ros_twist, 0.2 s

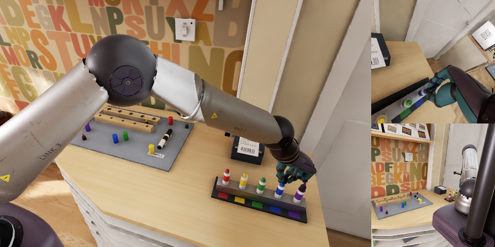R 515 -547 131, -1 2 -100, 57 -82 -2, 8, tips 15 31 124, 24 54 125, 7 54 125, -10 43 56, -22 42 51. Base. Camera 18 -400 643, 76 26 -59, 32 -95 0

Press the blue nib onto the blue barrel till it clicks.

twist: {linear: {x: 0.006, y: -0.003, z: -0.004}, angular: {x: -0.04, y: 0.20, z: 0.00}}
gripper: {position: 0.000}
thumb: {thumb_x: 0.000, thumb_y: 0.000, thumb_z: 0.000}
index: {index_x: 0.000, index_y: 0.000, index_z: 0.000}
middle: {middle_x: 0.000, middle_y: 0.000, middle_z: 0.000}
ring: {ring_x: 0.000, ring_y: 0.000, ring_z: 0.000}
little: {little_x: 0.000, little_y: 0.000, little_z: 0.000}
cmd_vel: {linear: {x: 0.000, y: 0.000}, angular: {z: 0.00}}
